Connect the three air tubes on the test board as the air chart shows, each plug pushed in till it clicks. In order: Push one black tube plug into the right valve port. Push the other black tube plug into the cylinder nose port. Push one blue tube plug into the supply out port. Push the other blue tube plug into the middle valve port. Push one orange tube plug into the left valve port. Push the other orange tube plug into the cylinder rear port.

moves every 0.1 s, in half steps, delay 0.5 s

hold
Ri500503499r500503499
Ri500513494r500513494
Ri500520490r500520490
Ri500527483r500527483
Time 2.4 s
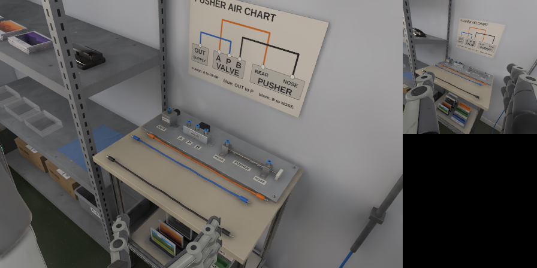C539 R493619327524507597596484478152t500408676i530590678m500590678r470590678e448527295

Ri500521485r500521485
Ri500514489r500514489
Ri500507494r500507494
hold
Rt500501500m500499500
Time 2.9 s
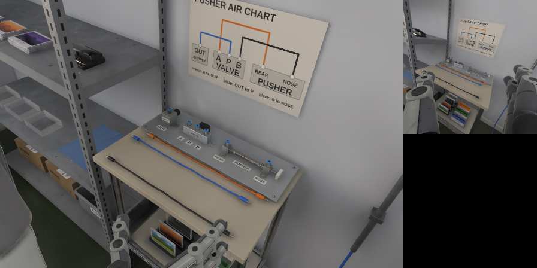C539 R493619327524507597596484478152t500407676i530610668m500590678r470610668e448527295

R503500508498502502500t500509500m500491500
R507502521497504506500t500512500m500488500
R514506544494508513500t500511499m500489499
R520510570489512519500t500509499m500490499
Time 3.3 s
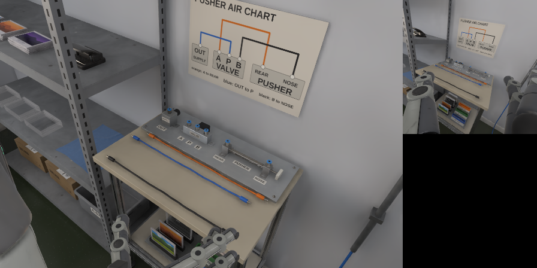C539 R493619327524507597596484478152t500407676i530624658m500590678r470624658e448527295

R523514588484516524500t500507500m500489500
R522518596482520528500t500507500m500488500e503452606
R518522598482522530500t500507500m500488500
R515528593483524532500t500507500m500488500
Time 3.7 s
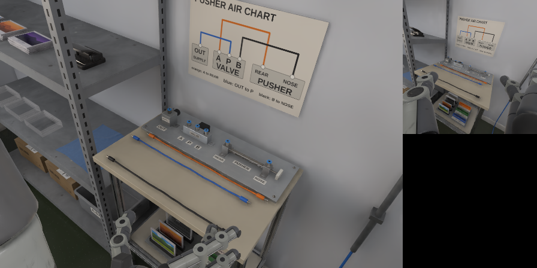C539 R495620332526511596596489475136t500419676i530625657m500578678r470625657e450524301

R513534593483524534500t500508500m500488500
R511540593483524536500t500508500m500488500
R507542590482526538500t500509500m500488497
R502544585482528538500t500509500m500488492
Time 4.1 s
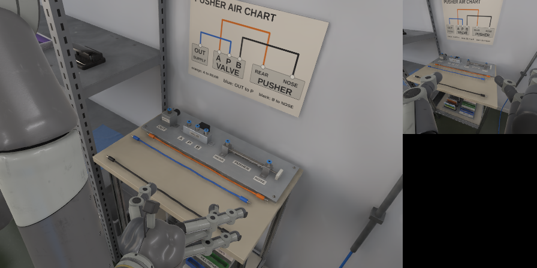C539 R500625352535528589592505462114t500427676i530625657m500564678r470625657e451515323

R498546583485528536500t500510500m500487486
R493544578485528536500t500510500m500488486
R487542575485526534500t500510499m500489490
R477540571487526532500t500509497m500490495
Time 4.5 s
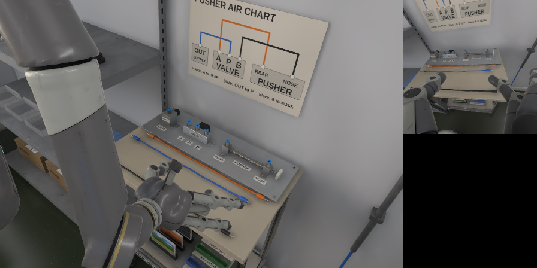C539 R502634372540548578580524445090t500436676i530625657m500549677r470625657e448510346

R470540570487526532500t500511490m500493499
R462538567487526532500t500512486m500495500
R457536562487526531500t500512485m500495500
R453534560488526529500t500511490m500496500
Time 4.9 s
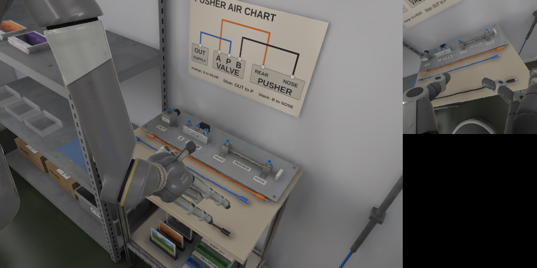C539 R501644389538566564558536427063t500446676i530625657m500532661r470625657e441507364

R447534557488524527500t500508495
R444534554490524525500t500506499
R440534552490526525500t500505501
R436534551488526525500t500504501
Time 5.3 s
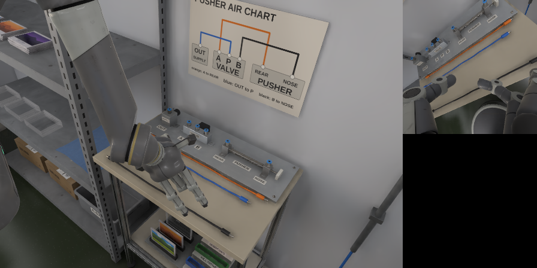C539 R492653404531580551532541415039t500462663i530625657m500524660r470625657e434507376

R432536549489524523500t500505499i500498502m500494498r500498502
R426540548489526521500t500504500i500501500m500499500r500501500
R418542549487528520500t500503499i500499501m500495498r500499501
R412540548487528520500t500502500i500500499m500503501r500500499
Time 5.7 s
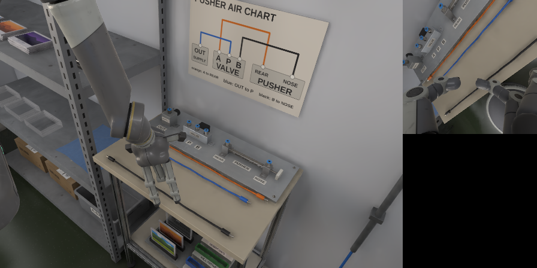C539 R481660414524588540510539409029t500470657i530625657m500522660r470625657e430507382

R408536547485528518500
R406528547483530518500i500504496r500504496
R406514547481530517500i500505496r500505496e525524508
R413498542480528515500e515518508
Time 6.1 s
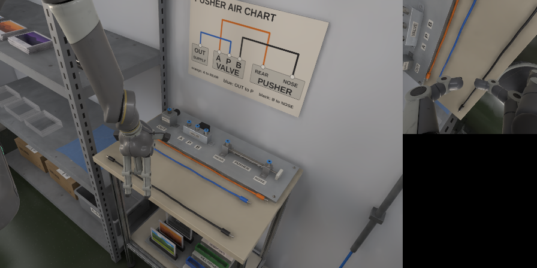C539 R463670426514595526482529406021t500475658i530625657m500519659r470625657e427510390

R420486539480524513500e513514508
R441486530484520512500i500501499r500501499e515516506
R463492521489514508500e520518503
R482500512493506505500e522518501
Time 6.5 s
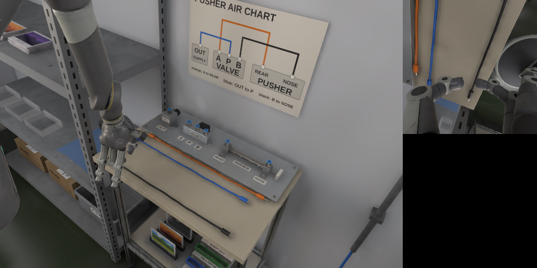C539 R445676435507599514460515410022t500476658i530621661m500521660r470621661e431514392

R493506505e518514503
Re510508501
R500502500500500500500
hold
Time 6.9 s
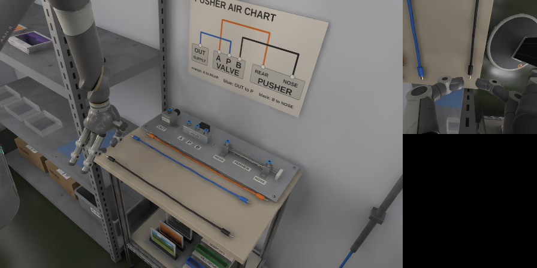C539 R428674443499600499443498418022t500476658i530625657m500522660r470625657e434519395

hold
R507510495
R512522490
R516536486
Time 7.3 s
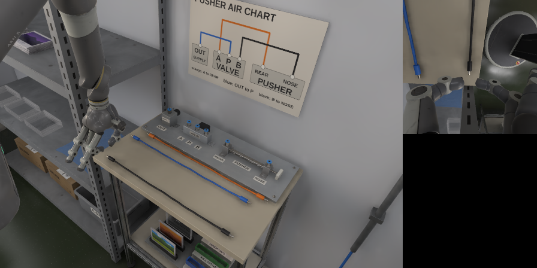C539 R427675443498600497443497418022t500476658i530625657m500522660r470625657e436520395

R518542486
R514540490
R507532495
R500524498
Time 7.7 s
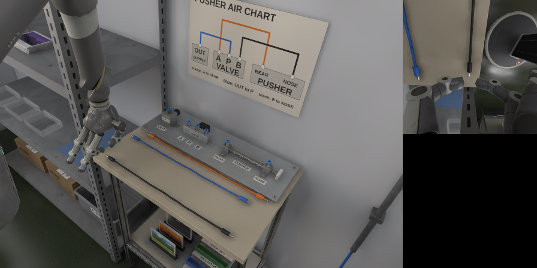C539 R428676443498600497443497418022t500476658i530625657m500522660r470625657e436521396

R500516500
R498508500
R498508498
Rt500499502
